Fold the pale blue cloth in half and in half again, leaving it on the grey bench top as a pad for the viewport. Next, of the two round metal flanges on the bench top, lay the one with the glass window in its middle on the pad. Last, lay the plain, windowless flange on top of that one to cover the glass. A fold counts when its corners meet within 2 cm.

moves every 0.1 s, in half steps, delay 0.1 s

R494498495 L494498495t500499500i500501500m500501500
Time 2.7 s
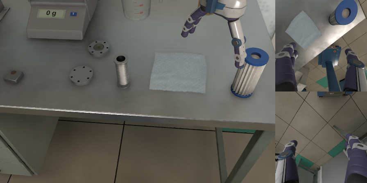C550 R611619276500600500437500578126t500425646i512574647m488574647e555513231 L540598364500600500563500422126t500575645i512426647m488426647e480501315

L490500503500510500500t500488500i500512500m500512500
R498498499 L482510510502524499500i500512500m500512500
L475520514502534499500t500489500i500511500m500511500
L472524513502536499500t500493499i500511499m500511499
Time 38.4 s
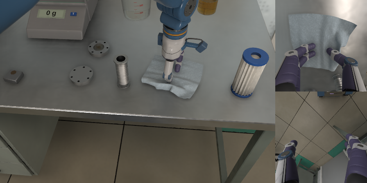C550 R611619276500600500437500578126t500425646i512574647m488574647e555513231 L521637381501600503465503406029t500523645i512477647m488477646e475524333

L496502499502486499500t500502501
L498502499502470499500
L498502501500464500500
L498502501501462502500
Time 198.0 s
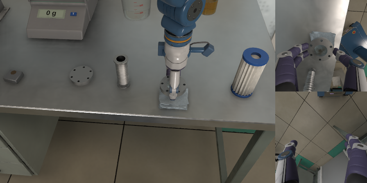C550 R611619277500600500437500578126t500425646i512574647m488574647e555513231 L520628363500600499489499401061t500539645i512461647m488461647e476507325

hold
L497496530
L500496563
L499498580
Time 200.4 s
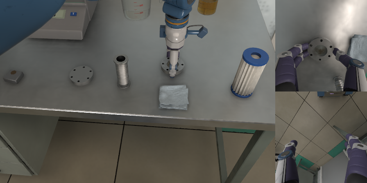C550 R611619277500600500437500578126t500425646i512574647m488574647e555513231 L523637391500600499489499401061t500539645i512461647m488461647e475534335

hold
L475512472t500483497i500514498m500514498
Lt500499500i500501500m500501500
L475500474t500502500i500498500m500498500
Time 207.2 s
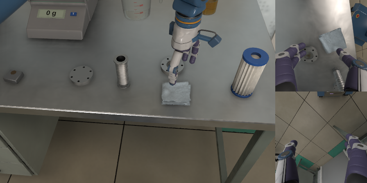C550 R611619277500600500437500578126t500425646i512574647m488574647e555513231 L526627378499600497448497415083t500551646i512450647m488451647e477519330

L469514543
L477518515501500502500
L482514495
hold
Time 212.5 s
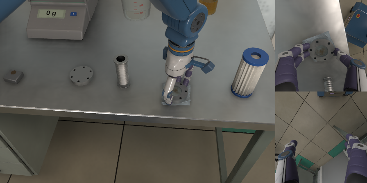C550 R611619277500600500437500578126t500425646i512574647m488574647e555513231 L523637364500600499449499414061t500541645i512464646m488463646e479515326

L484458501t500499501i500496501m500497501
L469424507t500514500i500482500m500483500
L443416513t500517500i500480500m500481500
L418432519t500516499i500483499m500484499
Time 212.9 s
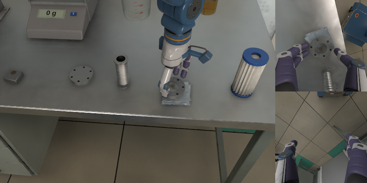C550 R611619277499600500437500578126t500425646i512574647m488574647e555513231 L519627366500600500448500414076t500548646i512454647m488454647e475509326

L406452522t500506499i500493499m500493499
L402458528t500501500i500499500m500499500
L400460528i500501500
L397460525m500501500
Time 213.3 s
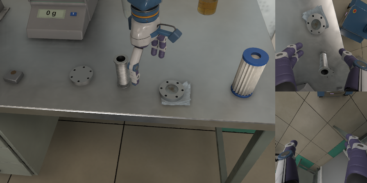C550 R611619277500600500437500578126t500425646i512574647m488574647e555513231 L501616370502600499448500414097t500557645i512443647m488443647e456498331

L392462522
L390470523
L392494524500498506500
L394522524
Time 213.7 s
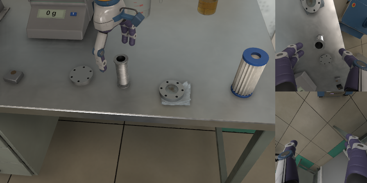C550 R611619276500600500437500578126t500425646i512574647m488574647e555513231 L481610376502600499448501415096t500557645i512444647m488444647e429497338

L398540521
L399548518499500504500
L406546514
L415538509
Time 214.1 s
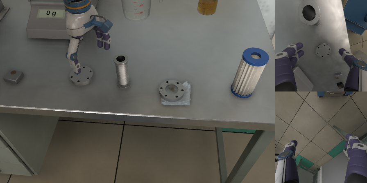C550 R611619277499600500437500578126t500425646i512574647m488574647e555513231 L464619381501600499448499415096t500557645i512444647m488444647e406511343

L432526502
L451512498
L467502493
hold
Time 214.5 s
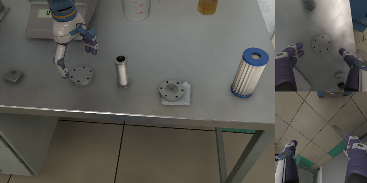C550 R611619277500600500437500578126t500425646i512574647m488574647e555513231 L455625384500600499448499415096t500557645i512444647m488444647e394522343

hold
hold
hold
L483526491t500495500i500505500m500505500
L483556493
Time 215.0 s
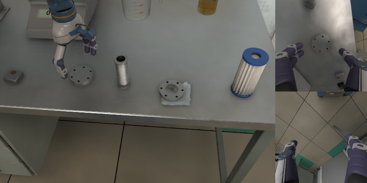C550 R611619277500600500437500578126t500425646i512574647m488574647e555513231 L454625384500600499448499414096t500557645i512444647m488444647e394523343

L485556492i500505500m500505500
L487534491t500498500i500505500m500504500
L486510490t500498500m500503500
L484498490t500498500
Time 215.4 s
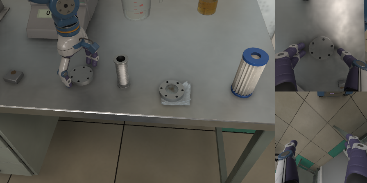C550 R611619277500600500437500578126t500425646i512574647m488574647e555513231 L454637384499600499448498415086t500553645i512449646m488450647e404521346

Lt500499500i500501500m500501500
Lt500496500i500505500m500505500
Lt500489500i500510500m500511500
Lt500484500i500513500m500514500
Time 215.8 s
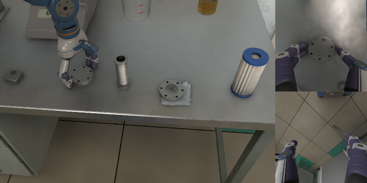C550 R611619277500600500437500578126t500425646i512574647m488574647e555513231 L454637384500600499448499415082t500551645i512452646m488451646e405521346

Lt500479498i500517499m500518499
Lt500473494i500522496m500522496
Lt500474494i500523496m500521496
Lt500468491i500530494m500528494
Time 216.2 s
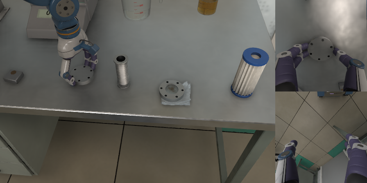C550 R611619277500600500437500578126t500425646i512574647m488574647e555513231 L454638384500600499448499415062t500540645i512460646m488461646e405521346

hold
hold
L494452487
L505412484
L521392479
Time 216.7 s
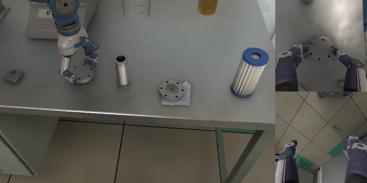C550 R611619277500600500437500578126t500425646i512574647m488574647e555513231 L456633384500600499448499415061t500540645i512461647m488462646e403521346

L530396474
L540404473
L548414473
L559430474
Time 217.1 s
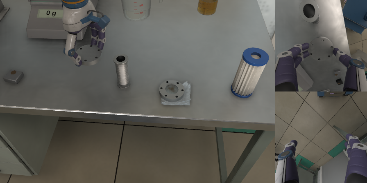C550 R611619277500600500437500578126t500425646i512574647m488574647e555513231 L465613380499600499448499415061t500540645i512461647m488462646e403511342

L571442472
L582464469
L593484468
L597498468501500498500
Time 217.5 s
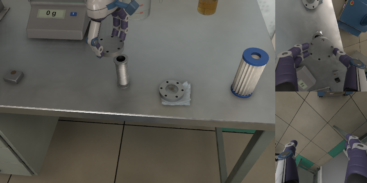C550 R611619277500600500437500578126t500425646i512574647m488574647e555513231 L483603375498600499448498414061t500540645i512461647m488462646e424495336

L598506470
L587524471
L580544474
L574562475
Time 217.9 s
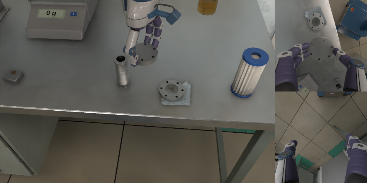C550 R611619277500600500437500578126t500425646i512574647m488574647e555513231 L503607369498600499448499414061t500540645i512461647m488462646e450491329

L566570478
L559568480
L549558483
L535540485
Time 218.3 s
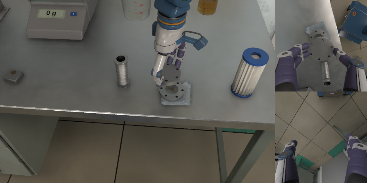C550 R611619277500600500437500578126t500425646i512574647m488574647e555513231 L517621365499600499448499414061t500540645i512461647m488462646e470501325

L520524490
L506510494
hold
hold
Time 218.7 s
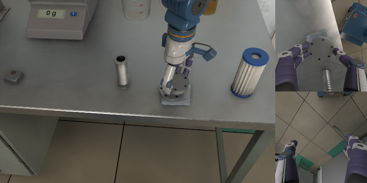C550 R611619277500600500437500578126t500425646i512574647m488574647e555513231 L522626364499600499448499415061t500540645i512461647m488462646e476507324

hold
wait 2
L496494499
L496494501
hold
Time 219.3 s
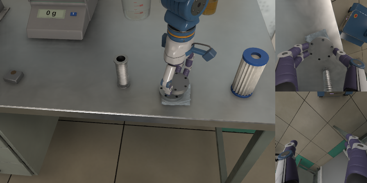C550 R611619277500600500437500578126t500425646i512574647m488574647e555513231 L522626364500600499448499415061t500540645i512461647m488462646e476507324

hold
hold
L492506500
L487518506
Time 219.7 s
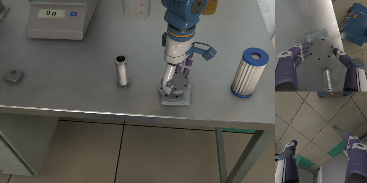C550 R611619277500600500437500578126t500425646i512574647m488574647e555513231 L522626364500600499448499415061t500540645i512461647m488462646e476507324

L486522508
L487520506
L490514501
L493510498
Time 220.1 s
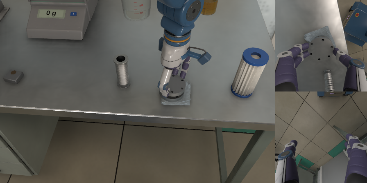C550 R611619277500600500437500578126t500425646i512574647m488574647e555513231 L520632366500600499448499415061t500540645i512461647m488462646e476511327

L495508497
L495506497
L495502497
hold
hold
